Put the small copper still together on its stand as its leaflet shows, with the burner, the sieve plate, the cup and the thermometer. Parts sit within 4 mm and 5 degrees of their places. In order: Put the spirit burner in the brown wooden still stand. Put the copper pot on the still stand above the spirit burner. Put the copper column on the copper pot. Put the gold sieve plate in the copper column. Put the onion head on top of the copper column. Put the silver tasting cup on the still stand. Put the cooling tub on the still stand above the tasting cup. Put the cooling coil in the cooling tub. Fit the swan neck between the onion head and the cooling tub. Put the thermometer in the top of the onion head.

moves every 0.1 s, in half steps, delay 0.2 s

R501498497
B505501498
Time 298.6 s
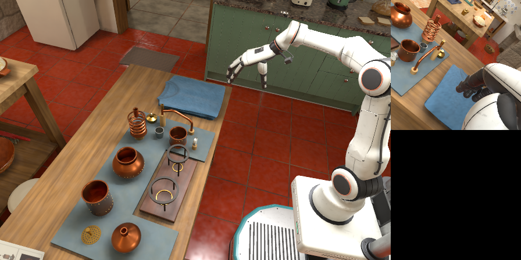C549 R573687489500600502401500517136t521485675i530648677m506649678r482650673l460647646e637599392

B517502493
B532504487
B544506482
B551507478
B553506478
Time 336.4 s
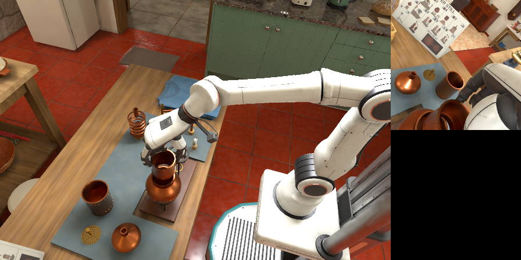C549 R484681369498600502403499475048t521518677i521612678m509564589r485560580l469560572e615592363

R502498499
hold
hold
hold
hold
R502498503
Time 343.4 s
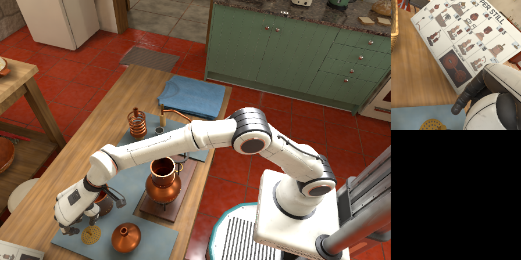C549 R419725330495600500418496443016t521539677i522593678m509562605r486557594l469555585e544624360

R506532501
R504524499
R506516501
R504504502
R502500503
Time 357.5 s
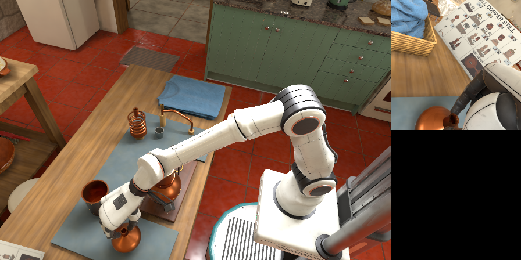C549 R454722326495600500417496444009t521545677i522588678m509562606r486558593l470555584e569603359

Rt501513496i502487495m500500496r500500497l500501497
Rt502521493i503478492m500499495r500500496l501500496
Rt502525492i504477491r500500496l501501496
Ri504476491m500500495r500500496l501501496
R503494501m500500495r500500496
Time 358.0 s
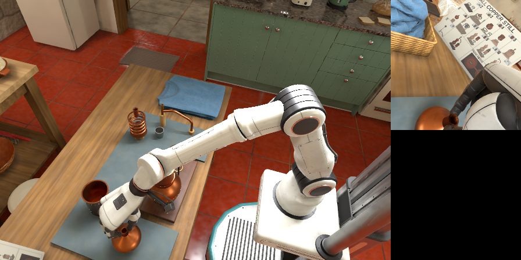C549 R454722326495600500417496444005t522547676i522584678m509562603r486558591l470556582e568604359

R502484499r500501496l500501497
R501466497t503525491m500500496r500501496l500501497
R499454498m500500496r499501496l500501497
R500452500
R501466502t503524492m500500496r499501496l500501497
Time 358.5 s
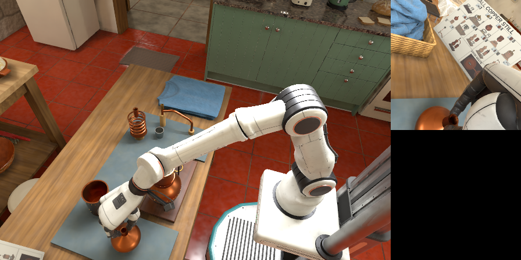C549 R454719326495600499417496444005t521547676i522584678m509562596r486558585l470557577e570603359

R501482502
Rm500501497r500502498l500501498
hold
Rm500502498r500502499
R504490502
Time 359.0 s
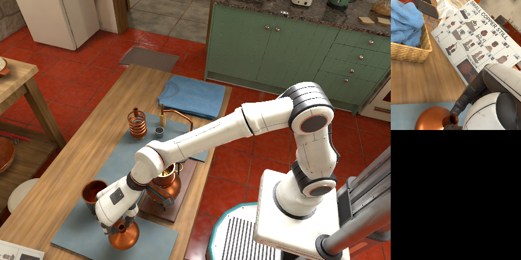C549 R453712326495600500417496444005t521547676i522584678m509562591r486559580l469559573e572601359

R506480501
R506460501
R505438504
R503416505
R502404503
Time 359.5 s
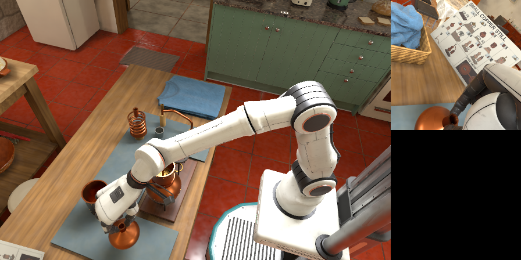C549 R454709326495600500417496444006t522547676i522584678m510564589r486561580l469559572e574600360

R503394505
R509392513
R518398527
R527406540
R537414552
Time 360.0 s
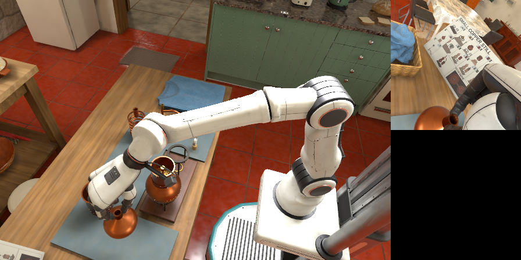C549 R454683327495600499417495444006t522547676i522584678m510564589r486561580l469559572e583597361

R547424562
R554436572501500497500
R558448582
R561462587
R565480586
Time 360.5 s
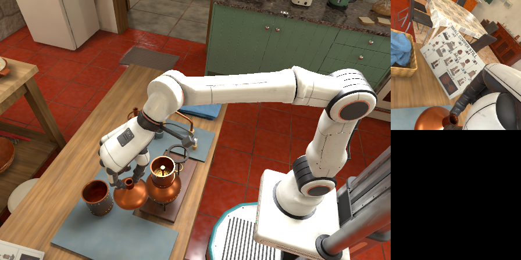C549 R464661342494600499417495444006t522547676i522584678m510564589r486561580l469559572e596593364

R561494580
R553502571
R540504555
R528504534
R517502518
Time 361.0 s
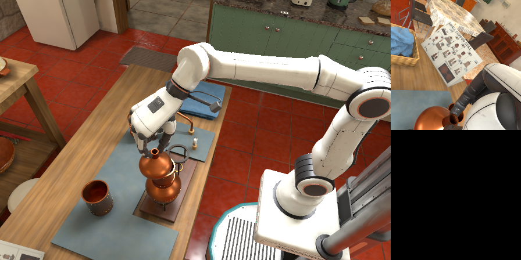C549 R480656364494600499417495444006t522547676i522584678m510564589r486561580l469559572e609592364

R507502507
hold
hold
hold
hold
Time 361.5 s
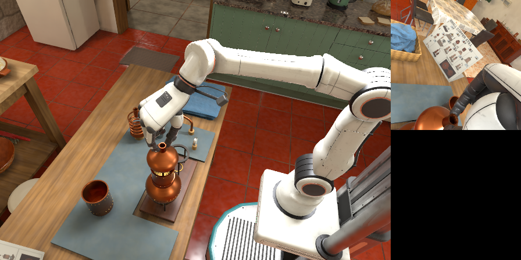C549 R484657369495600500417496444006t522547676i522584678m510564589r486561580l469559572e610592364

hold
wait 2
R500506500
R498514501
R499522503
R501524502497500499500
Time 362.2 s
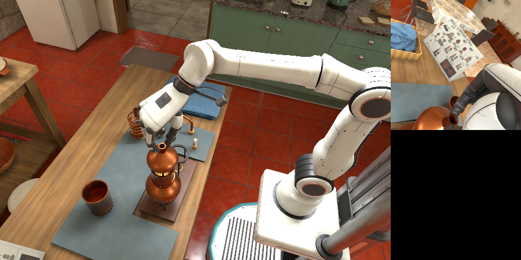C549 R484659369496600500417496444006t522547676i522584678m510564589r486561580l469559572e610592364

R501520502
R503514501
R502504499501500502500
hold
hold
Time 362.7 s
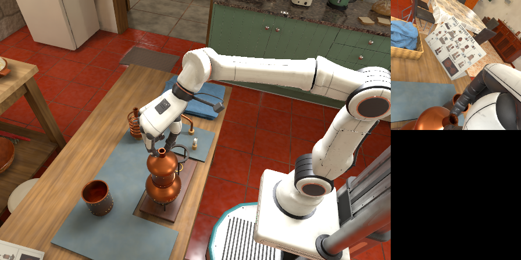C549 R483665369496600499417496444006t522547676i522584678m510564589r486561580l469559572e609592364

R503498501
Rt502519494i503482494
Rt501506498i501494498
R503496501t500499500i500501500
R503494501t500499500i500501500
R501490502t500499500i500502500
R501486502t500498500
R501484502t500494500i499506500m500499502r500499502l500499502
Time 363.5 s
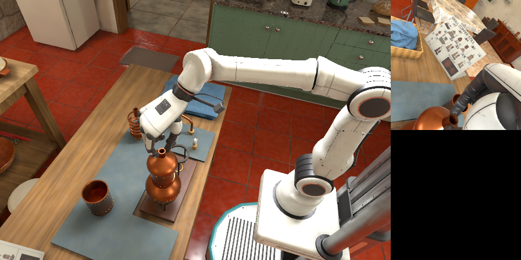C549 R483664368496600499417496444009t521545677i522586678m510564589r486561580l469559572e609592364

R503476501t500490500i499509500m499501505r500498506l500500504
R503470501t500493500m499499507r500498505l501497507
R503474501t500497500m499498511r500498509l501499504
R503484501m500498509l501497507
R503494501m500501505r500499507
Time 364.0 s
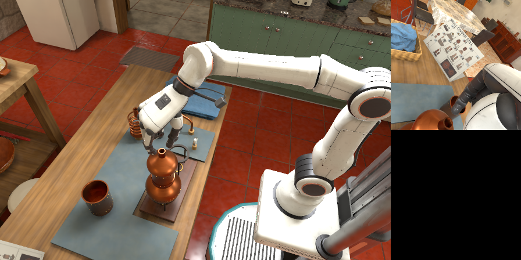C549 R483659369496600499417496444022t521537677i522595678m509564594r486559585l469558576e609592364

Rm500500503r500500503l501498504
Rm500500503r500500502l501500502
Rr500500501
Rm500500502
R502498506500504500500
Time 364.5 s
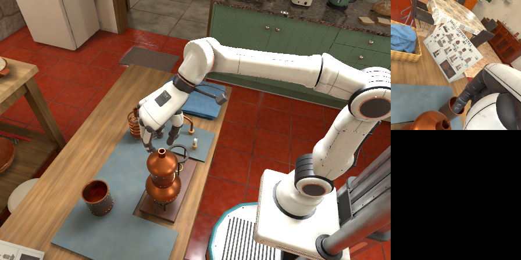C549 R483657369496600499417496444021t521537677i521597678m509562603r486557593l470555584e609592364

R502500513498508501500t500499500i500500499m500500501
R502502521497516502500i500500499
R500506529497524502500i500501500
R499508534496530505500
R497508538496536505500t500499500
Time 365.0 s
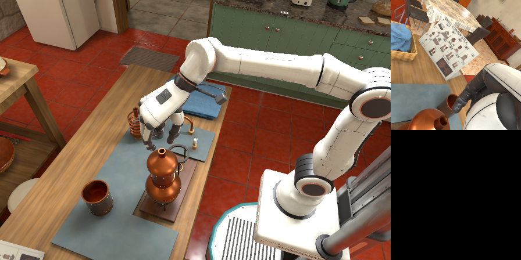C549 R483657371495600498414495450022t521536677i522596677m509562605r486557593l470555584e611592364

R498510540496536505500
R498510540496536505500t500499500i499501500
R499508542497536507500
R499508542499538506500t500499500
R500508536498536504500i500501500
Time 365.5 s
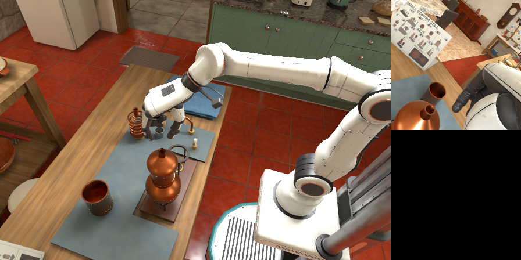C549 R482660381491599495403490480023t521535677i522598678m509562605r486557593l470555584e616592362

R500508536498536504500t500498500
R500508539499538506500i500501500
R500510539499536506500i500502500
R500512539496536505500
R500514539498536504500t501499500
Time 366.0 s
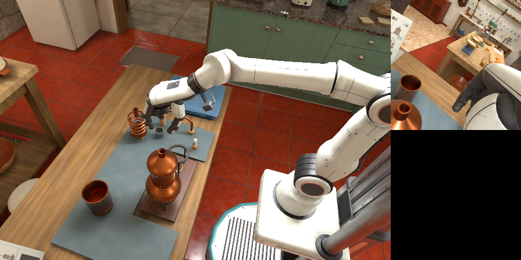C549 R480662393485599496402486516026t521534677i521599678m509562605r486557593l470555584e620592360

R500516536499536506500
R500522536499536506500i500501500
R499524537498536504500t500499500
R499526537498536504500t500498500i500501500
R497530538498538504500
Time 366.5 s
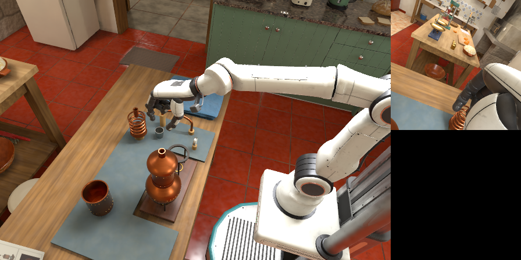C549 R480667404479598497414483548027t522533676i522600678m509562605r486557593l470555584e621592360

R499530537498536504500i500501500
R497532538498536504500
R494536541498538504500t500499500i500502500
R492542539498536504500
R494546538498538504500t500499500
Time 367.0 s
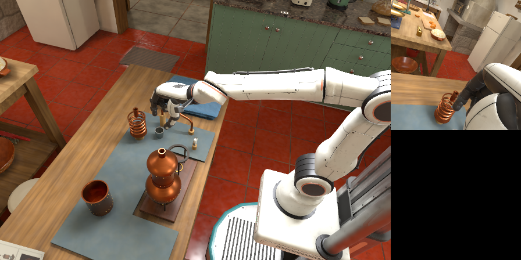C549 R479675415475597501437483576030t521531676i522602678m509562605r486557593l470555584e616592362

R499548537498538504500t500499500
R499548537498536504500t500499500i500501500
R500550539498536504500t500499500
R498552540498538504500t500498500
R497554538498538504500
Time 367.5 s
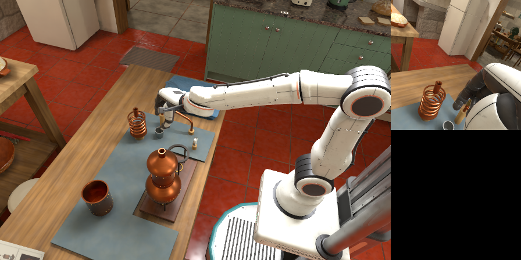C549 R477687426472596505467485593032t521530676i522603678m509562605r486557593l470555584e604592366

R496556537498536504500i499501500
R496554537498536504500
R496556537498538504500t500499500i499502500
R496558537498538504500i500501500
R495556535497536502500t500498500i500501500
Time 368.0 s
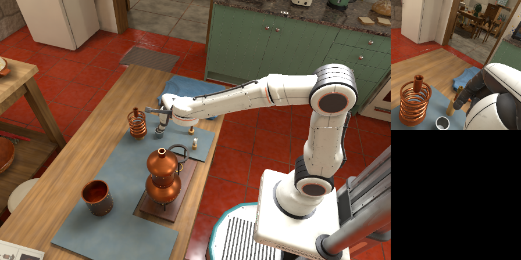C549 R476702437471595511502489599034t521528676i521605678m509562605r486557593l470555584e587596370

R496556537495536503500t500499500i500501500
R497556538496536505500t500499500
R497550536498532504500
R498540530498528504500
R501528519499520503500
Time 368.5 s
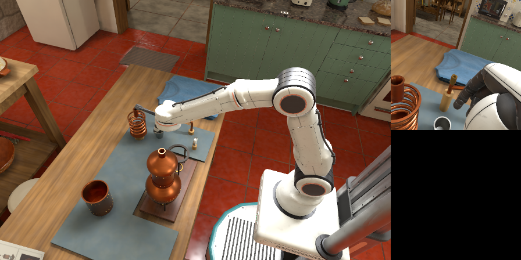C549 R475719448473595517536494593036t521527676i521606678m509562605r486557593l470555584e569605377

R502516511500510500500
R501506504500504500500
R501500502
hold
hold
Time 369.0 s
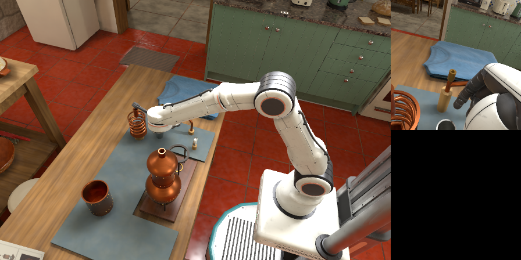C549 R475726453474595520551496586037t521526676i521607678m509562605r486557593l470555584e561610380

hold
hold
hold
R502498499
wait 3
R502508499
R502520499
R503532501
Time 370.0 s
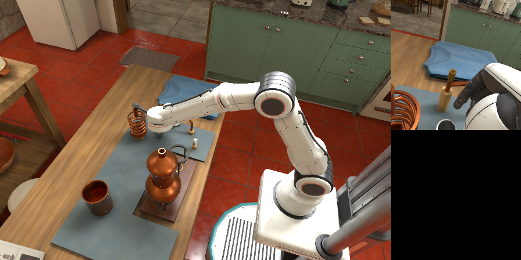C549 R475726453474594520551496586037t521526676i521607678m509562605r486557593l470555584e561610380

R503536501
R503542498
R505542497
R505536497
R504524499
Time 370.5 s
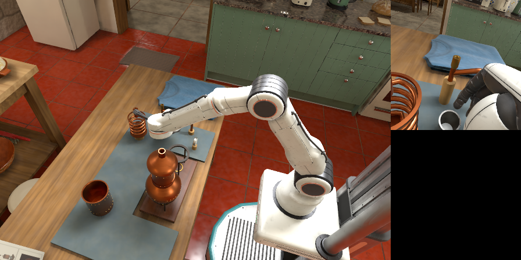C549 R475736452474595520551496586037t521526676i521607678m509562605r486557593l470555584e557614381

R503512501
hold
hold
Rt500503500i500497500
Rt500505500i500494500
hold
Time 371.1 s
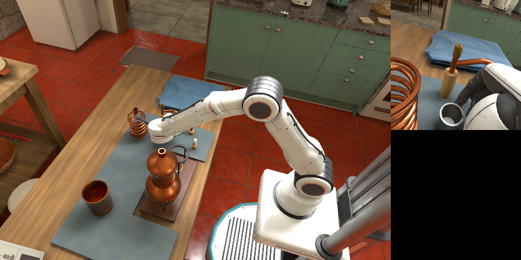C549 R475741452474595520551496586037t521527676i521607678m509562605r486557593l470555584e555616382

Rt500504500i500494500
Rt500504500i500494500
Ri500494500
Rt500504500i500494500
Rt500504500i500494500
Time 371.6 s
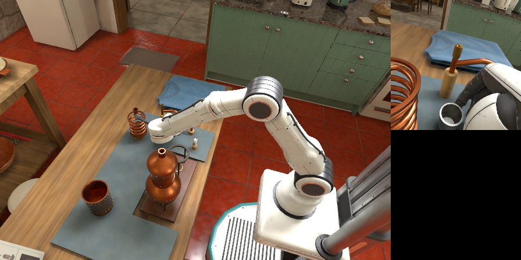C549 R475741452474595520551496586026t521533676i522598678m509562605r486557593l470555584e555616382

Rt500504500i500494500
Rt500504500i500494500
Rt500501500i500497499
R502496499t500505499i500494498m500500498r500500498l500500498
R500492500t501507498i501492497m500499495r500500496l501500496
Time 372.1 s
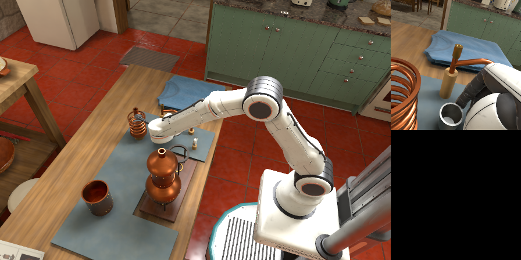C549 R475741452474595520551496586019t521537677i522592679m509562605r486557593l470555584e555616382

R500478500i501493498r500500496
R502464499t500509498i501492498m500500495r500500496l501501496
R502456499i501493499m500500495r500500496l501501496
R501458497r500500496
R501474497m500500496r500501496l500501497
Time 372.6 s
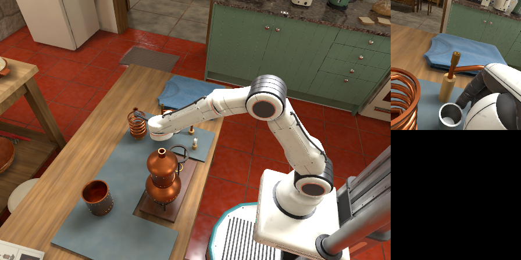C549 R475736452474594520551496586018t521537676i522590678m509562599r486557588l470556579e556614382

R502490499t501508499i501492498m500500496r500501496l500501497
hold
Rm500500496r499501496l500501497
hold
R500488500m500501497r499502498l500501498
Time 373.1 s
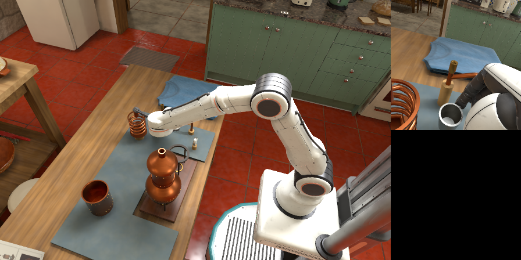C549 R475731452474595520551496586018t521537677i522591678m510562593r486558583l470557575e559612381

R500474500
R503456501m500502498r500502499l500501499
R506442501498496501500
R506428498498488501500
R507420496500482500500
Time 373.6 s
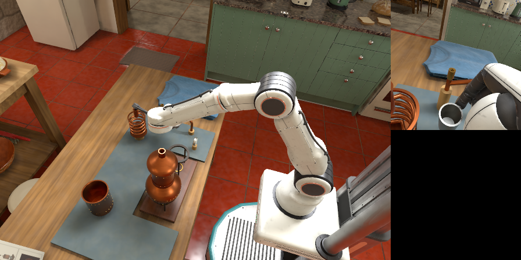C549 R475725452474594520551496586019t521537677i522591678m510563589r486560580l469559572e561610380

R510428493500476500500
R509442492500468500500
R512458489500464500500
R513464487500464500500
R514468488500466500500
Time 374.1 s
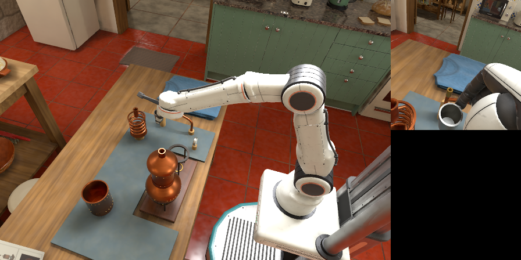C549 R476707450470595513529496596019t521537677i522591678m510564589r486560580l469559572e576601376

R512470489498464501500
R512470489498464501500
R514470488498464501500
R511472488498464501500
R508474487498464501500
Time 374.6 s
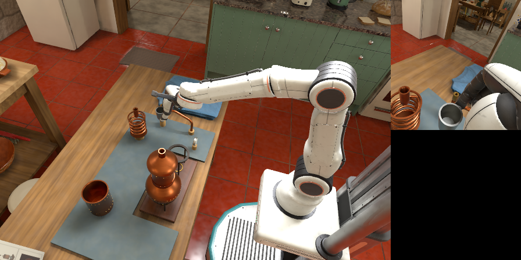C549 R479699446468595502495497600019t521537677i522591678m510564589r486560580l469559572e590595373

R509476489498466501500
R510480491498466501500
R510486491498468501500
R509490492499472503500
R507492493500474500500
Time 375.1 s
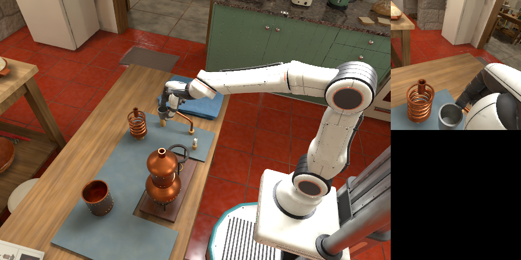C549 R481693442469595490462497593019t521537677i522591678m510564589r486560580l469559572e600593370

R506494491500474500500
R506494491498474501500
R508496490498474501500
R508500490498472501500
R508502490498470501500
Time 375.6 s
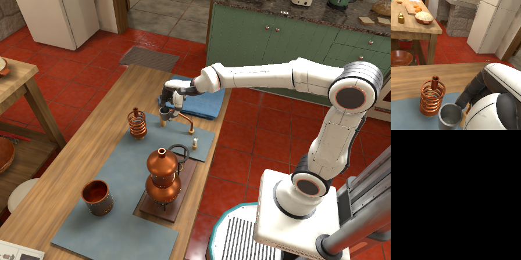C549 R482691439472595484440497580019t521537677i522591678m510564589r486560580l469559572e602593370

R508504490498468501500
R507506488498466501500
R505512487496462501500
R505514487496462501500
R508518487498464501500
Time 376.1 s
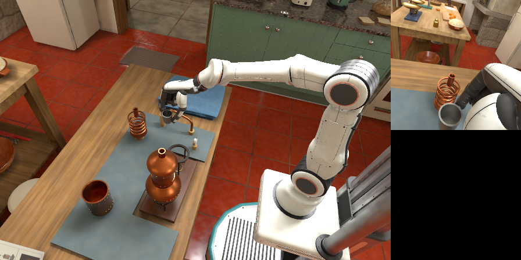C549 R484693435479595476419496558019t521537677i522590678m510564589r486560580l469559572e601593373

R509520489498464501500
R509522489498464501500
R507526488496464501500
R505528487497464499500
R507528486497464499500
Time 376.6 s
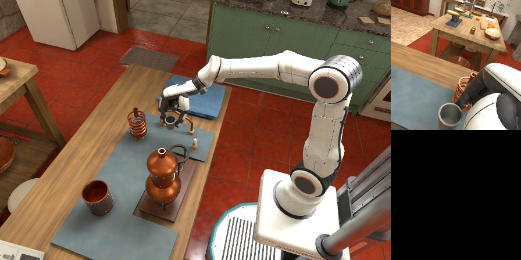C549 R487698432488595470404496527019t521537677i522590678m510564589r486560580l469559572e595595381

R509528484497464499500
R509534484497466499500
R508552483497466499500
R509572484498468501500
R506584491498476501500
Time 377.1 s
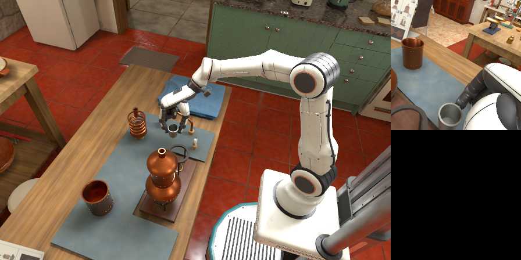C549 R489708427499594467400497493019t521537677i522590678m510564589r486560580l469559572e587600390

R504588495499484498500
R502580499500492500500
R500568500
R502548499
R501528497
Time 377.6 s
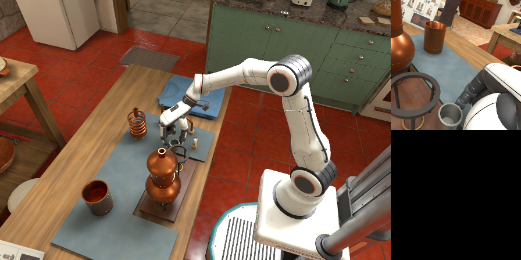C549 R490730426505594466403497475019t521537677i522590678m510564589r486560580l469559572e576609402

R501512497
R502502499500500500500
hold
hold
R504498488
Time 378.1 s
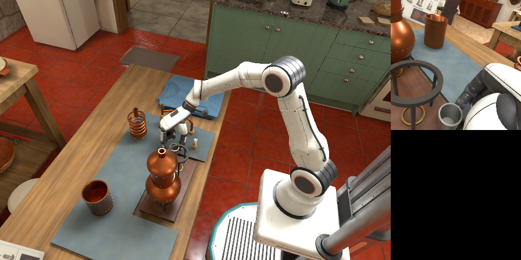C549 R490736425505594466403497475019t521537677i522590678m510564589r486560580l469559572e573613404

R509498477
R510500469
R509502467
R508502468
R509504470
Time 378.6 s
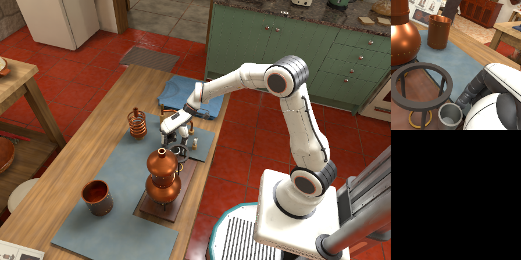C549 R491737420505594466403497476019t521537677i522590678m510564589r486560580l469559572e574611402

R508506476
R505504487
R504502495
Rt500507499i500495499
Rt500502500i500498500
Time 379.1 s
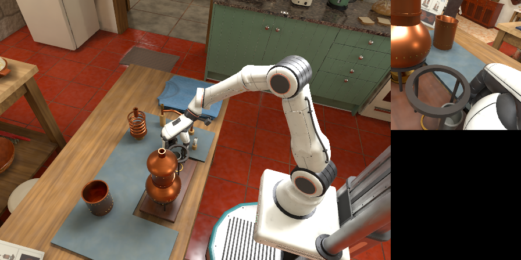C549 R493738415505594467403497476019t521537677i522590678m510564589r486560580l469559572e575609399

R502500499t500499500i500501500
Rt500498500i500501500
Rt500498500i500502500
Rt500497500i500503500
Rt500496500i500506500m500499502r500499502l500499502
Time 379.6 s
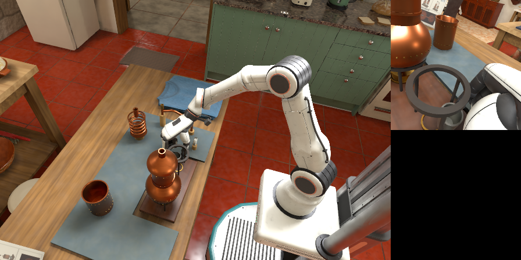C549 R493738415505594466403497476021t521536677i521592678m510564589r486560580l469559572e575609400

Rt500498500m500498504l501498503
Rt500501500m499499508r500499505l500499505
Rm499500508r500499504l502496505
Rm500499505r500498509l501498507
Rm500500503l500500505
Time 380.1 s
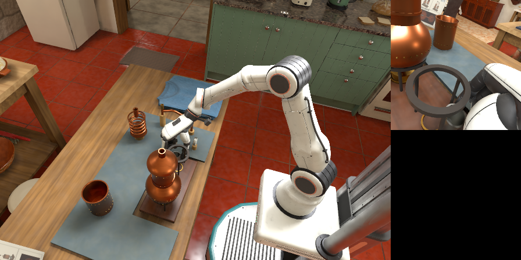C549 R493738415505594466403497476026t521533677i521598679m509562595r486559584l469558576e575609400

Rm500500503r500499506l500500505
Rm500500503r500500503
Rm500500503r500500502l501500502
R501498502m500500503l501500501
R499500510496500501500m500500503r500500501
R499502520492500498500m500500503
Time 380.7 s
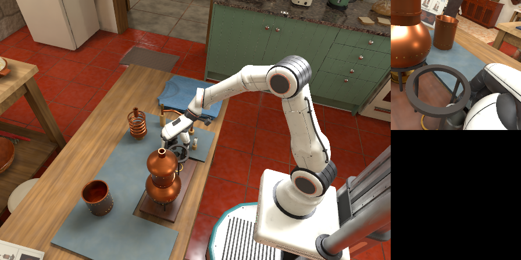C549 R493738415505594466403497476025t521534677i522599679m509562601r486557593l469555584e575609400

R498504523492500498500m500500503
R497504521492500498500
R499502513
hold
hold
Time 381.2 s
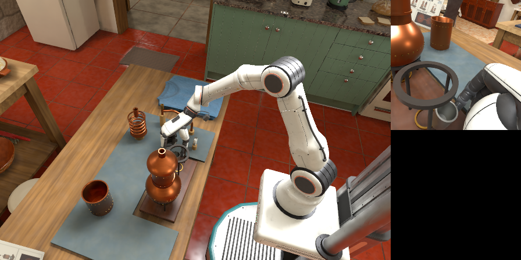C549 R492739419506592461403496476025t521534677i522599679m509561605r486557594l470555584e572613405

R502498499t500504500i500495500
Rt500509500i500489500
Rt500513500i501486500
Rt500512500i501487500
Rt500510499i501492499
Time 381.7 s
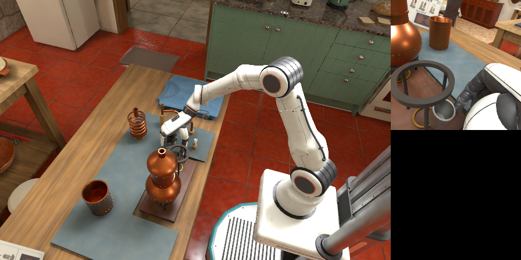C549 R492739420506591460403496476019t521538677i522594679m509561605r486557594l470555584e572614405

Rt500503499i500494498m499500499r500500499
Rt500501500i500499500m499500500r499500500
Rt500499500i500499500
Rt501504499i501496499m500500498r500500498l500500498
Rt500502500i500501500m500501500r500500501l500500501
